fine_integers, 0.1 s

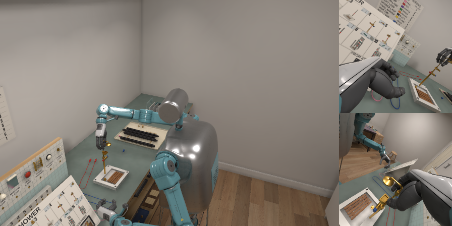R 541 44 239, -16 8 -98, -21 97 11, 23, tips 15 28 124, 21 66 125, 4 66 126. L 348 303 111, 36 -89 -26, -93 -38 0, 31, tips 15 -23 125, 21 -70 125, 4 -70 125. Base. Camera -218 1090 1125, 28 -84 -46, -94 -35 6
54057,4432,23899,3329,-29664,-1437,2328,1532,2770,12437,2086,6578,12515,368,6618,12562,34795,30283,11099,17163,-11505,13127,3124,1541,-2331,12466,2094,-6955,12515,432,-6955,12522,0,0,0

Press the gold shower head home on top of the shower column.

53934,4430,24807,3332,-29662,-1432,2311,1559,2760,12423,2082,6566,12519,370,6610,12565,34788,30283,11094,17162,-11505,13127,3112,1558,-2332,12471,2092,-6976,12519,429,-6926,12477,2,-24,0
